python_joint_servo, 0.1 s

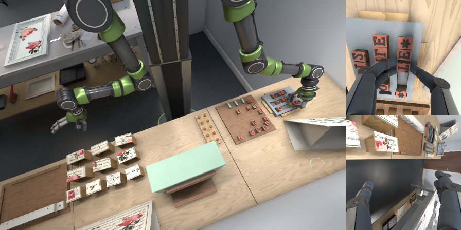R joints 70 -15 125 0 -100 0, 217 -594 1083, 26 -72 -65, 22 -61 76, 126, tips 0 -75 146, 12 74 147, -12 74 147. L joints 82 20 57 38 -69 96, 209 721 896, -5 0 -100, 98 17 -5, 23, tips 0 21 145, 12 -20 147, -12 -20 146. Torso joints 828. Base. Camera 611 -22 1799, -46 -2 -89, 15 98 -10
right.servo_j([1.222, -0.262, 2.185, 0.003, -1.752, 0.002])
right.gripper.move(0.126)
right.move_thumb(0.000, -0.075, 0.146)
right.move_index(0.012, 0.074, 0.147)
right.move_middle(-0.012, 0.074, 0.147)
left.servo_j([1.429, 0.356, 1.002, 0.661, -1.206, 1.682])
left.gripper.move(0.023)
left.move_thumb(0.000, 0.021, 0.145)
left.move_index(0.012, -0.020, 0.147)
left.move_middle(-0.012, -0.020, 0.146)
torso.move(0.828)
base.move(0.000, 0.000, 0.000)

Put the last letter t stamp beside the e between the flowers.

left.servo_j([1.433, 0.371, 0.976, 0.667, -1.200, 1.671])
left.gripper.move(0.009)
left.move_thumb(0.000, 0.013, 0.142)
left.move_index(0.012, -0.014, 0.144)
left.move_middle(-0.012, -0.013, 0.144)
